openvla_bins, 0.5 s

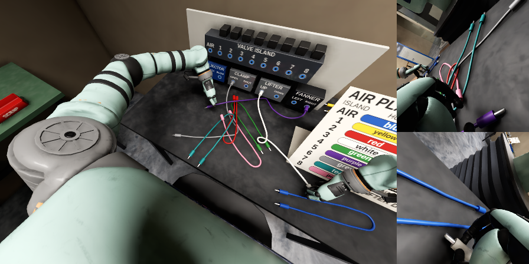R 390 200 467, -1 24 97, -85 50 -13, 2, tips 14 29 90, 15 48 92, 5 38 53. L 68 -142 645, 27 45 85, -33 -79 52, 14, tips 14 -20 90, 14 -59 91, 5 -36 63. Base. Head 30 56. Camera 535, -5 -49 -87

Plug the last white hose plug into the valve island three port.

128 128 128 128 128 128 0 128 128 128 128 128 128 128 128 128 126 126 132 129 144 155 46 128 128 128 128 128 128 128 128 128 128 128 128 128 128
